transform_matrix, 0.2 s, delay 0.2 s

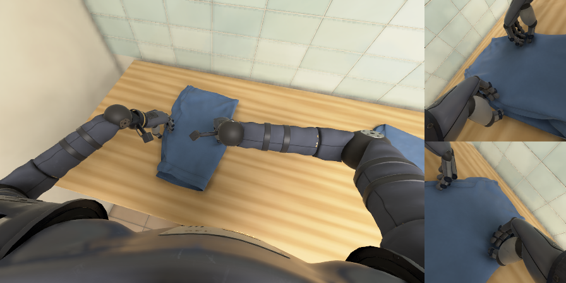R 475 38 818, 1 1 -100, 97 25 1, 9, tips 16 35 124, 21 59 125, 4 59 125, -13 53 121, -28 55 110. L 462 254 820, 1 -1 -100, -83 56 -1, 26, tips 15 -27 124, 21 -67 126, 5 -69 126, -13 -67 122, -27 -69 109. Base. Head 9 60. Camera 115 9 1414, 49 7 -87, 15 -99 0
right matrix: -0.247 0.969 0.007 0.475 0.969 0.247 0.006 0.038 0.004 0.008 -1.000 0.818; gripper: 0.009; thumb: 0.016 0.035 0.124; index: 0.021 0.059 0.125; middle: 0.004 0.059 0.125; ring: -0.013 0.053 0.121; little: -0.028 0.055 0.110
left matrix: -0.558 -0.830 0.010 0.462 -0.830 0.558 -0.005 0.254 -0.001 -0.011 -1.000 0.820; gripper: 0.026; thumb: 0.015 -0.027 0.124; index: 0.021 -0.067 0.126; middle: 0.005 -0.069 0.126; ring: -0.013 -0.067 0.122; little: -0.027 -0.069 0.109
base: 0.000 0.000 0.000
head: 0.150 1.052

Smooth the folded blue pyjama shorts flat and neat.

right matrix: -0.245 0.970 0.000 0.474 0.970 0.245 0.002 0.037 0.002 0.001 -1.000 0.813; gripper: 0.011; thumb: 0.016 0.033 0.124; index: 0.021 0.060 0.126; middle: 0.004 0.059 0.126; ring: -0.013 0.054 0.121; little: -0.028 0.056 0.110
left matrix: -0.557 -0.831 0.000 0.456 -0.831 0.557 0.003 0.282 -0.002 0.002 -1.000 0.817; gripper: 0.025; index: 0.021 -0.067 0.125; middle: 0.003 -0.065 0.125; ring: -0.012 -0.067 0.121; little: -0.027 -0.069 0.110
